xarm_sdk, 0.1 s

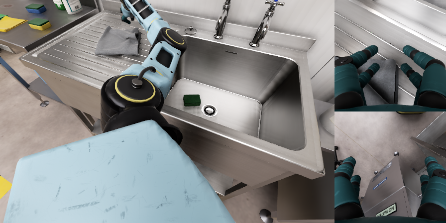R 418 -242 1033, 0 0 -100, 0 100 0, 112, tips 19 -66 131, 19 66 131, -19 66 131, -19 -66 131. L 204 912 975, 16 72 -68, 98 -22 0, 40, tips 19 29 131, 19 -28 131, -19 -28 131, -19 28 131. Camera 77 71 1300, 20 56 -80, 94 -34 0
right.set_servo_cartesian([417.9, -241.7, 1033.3, -179.9, -0.1, -180.0])
right.set_gripper_position(850)
right.move_thumb(18.6, -65.9, 131.1)
right.move_index(18.6, 65.8, 131.2)
right.move_middle(-18.6, 65.8, 131.2)
right.move_ring(-18.6, -65.8, 131.2)
left.set_servo_cartesian([203.8, 912.2, 974.9, 179.9, -47.3, 77.3])
left.set_gripper_position(308)
left.move_thumb(18.6, 28.7, 131.3)
left.move_index(18.6, -28.0, 131.1)
left.move_middle(-18.6, -28.1, 131.1)
left.move_ring(-18.6, 28.1, 131.4)

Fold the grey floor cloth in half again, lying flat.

right.set_servo_cartesian([418.1, -241.7, 1033.2, -180.0, -0.1, -180.0])
right.move_thumb(18.6, -65.8, 131.2)
right.move_index(18.6, 65.7, 131.2)
right.move_middle(-18.6, 65.7, 131.2)
right.move_ring(-18.6, -65.7, 131.2)
left.set_servo_cartesian([203.1, 891.3, 986.5, 179.6, -45.7, 79.6])
left.set_gripper_position(390)
left.move_thumb(18.6, 33.7, 131.3)
left.move_index(18.6, -33.0, 131.1)
left.move_middle(-18.6, -33.1, 131.1)
left.move_ring(-18.6, 33.1, 131.4)
